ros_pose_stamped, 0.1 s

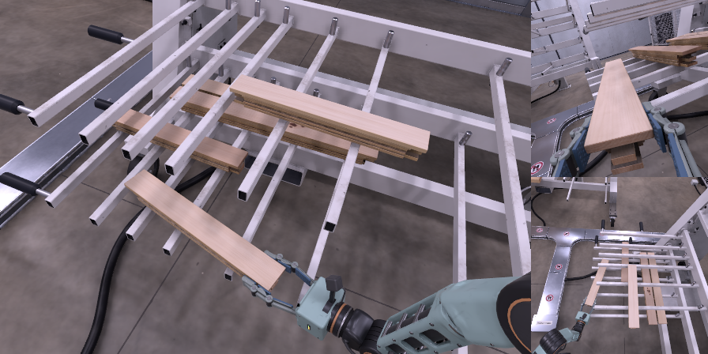R 360 552 38, 26 95 -19, 96 -26 0, 66. Camera 27 466 744, 63 19 -75, 36 -93 7
pose: {position: {x: 0.3602, y: 0.5520, z: 0.0379}, orientation: {x: -0.612, y: -0.469, z: -0.507, w: 0.385}}
gripper: {position: 0.0661}

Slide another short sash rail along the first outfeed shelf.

pose: {position: {x: 0.3480, y: 0.5497, z: 0.0389}, orientation: {x: -0.610, y: -0.472, z: -0.505, w: 0.387}}
gripper: {position: 0.0566}
